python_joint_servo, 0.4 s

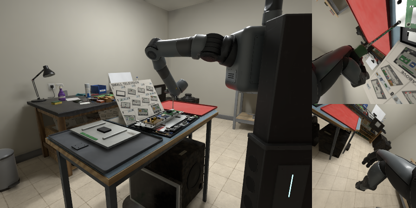R joints -35 105 2 84 -26 44 103, 469 -516 184, 0 0 -100, 84 54 0, 63, tips 16 7 123, 27 86 125, 6 86 125, -16 86 121. L joints 72 78 -114 104 -20 -60 45, 642 393 175, 56 81 -16, -79 58 19, 0, tips 23 -35 95, 24 -40 69, 6 -38 65, -13 -37 59. Torso joints 739. Base. Camera -683 453 370, 98 1 -22, 1 -100 -1
right.servo_j([-0.607, 1.832, 0.036, 1.461, -0.461, 0.767, 1.790])
right.gripper.move(0.063)
right.move_thumb(0.016, 0.007, 0.123)
right.move_index(0.027, 0.086, 0.125)
right.move_middle(0.006, 0.086, 0.125)
right.move_ring(-0.016, 0.086, 0.121)
left.servo_j([1.261, 1.362, -1.995, 1.817, -0.343, -1.040, 0.784])
left.gripper.move(0.000)
left.move_thumb(0.023, -0.035, 0.095)
left.move_index(0.024, -0.040, 0.069)
left.move_middle(0.006, -0.038, 0.065)
left.move_ring(-0.013, -0.037, 0.059)
torso.move(0.739)
base.move(0.000, 0.000, 0.000)

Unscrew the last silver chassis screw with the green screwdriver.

right.servo_j([-0.614, 1.828, 0.049, 1.460, -0.469, 0.770, 1.795])
right.gripper.move(0.062)
right.move_thumb(0.017, 0.008, 0.123)
right.move_index(0.027, 0.085, 0.125)
right.move_middle(0.006, 0.087, 0.125)
left.servo_j([1.254, 1.248, -1.941, 1.824, -0.033, -1.369, 0.703])
left.move_thumb(0.023, -0.036, 0.094)
left.move_index(0.024, -0.041, 0.066)
left.move_middle(0.006, -0.040, 0.060)
left.move_ring(-0.013, -0.038, 0.058)
